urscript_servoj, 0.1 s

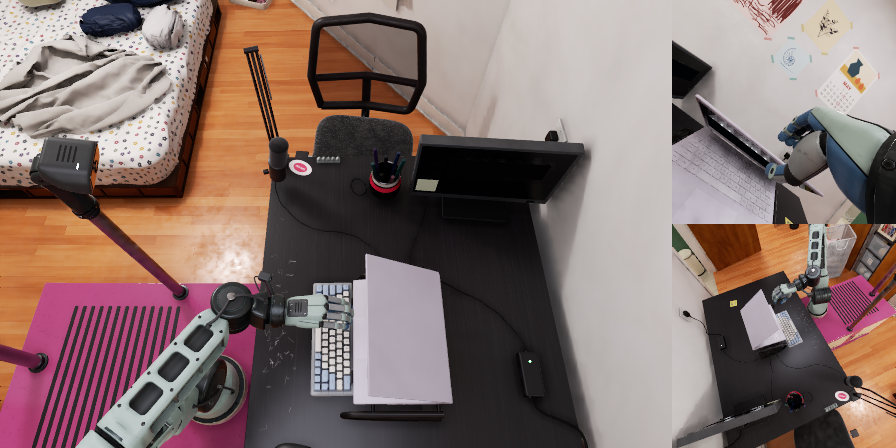R joints -76 -39 -25 141 -101 58 100, 634 32 323, 66 0 -75, 75 0 66, 35, tips 13 18 104, 17 64 105, 4 66 105, -10 66 102, -23 67 92. Camera 666 -220 1196, -4 46 -88, 100 2 -4
servoj([-1.3341, -0.6827, -0.4433, 2.4592, -1.7663, 1.0197, 1.7374])
rq_move(145)
set_thumb([0.013, 0.018, 0.104])
set_index([0.017, 0.064, 0.105])
set_middle([0.004, 0.066, 0.105])
set_ring([-0.010, 0.066, 0.102])
set_little([-0.023, 0.067, 0.092])

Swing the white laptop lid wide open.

servoj([-1.3294, -0.6822, -0.4510, 2.4676, -1.7907, 1.0224, 1.7566])
rq_move(136)
set_thumb([0.013, 0.014, 0.104])
set_middle([0.004, 0.064, 0.105])
set_ring([-0.010, 0.065, 0.102])
set_little([-0.024, 0.067, 0.092])
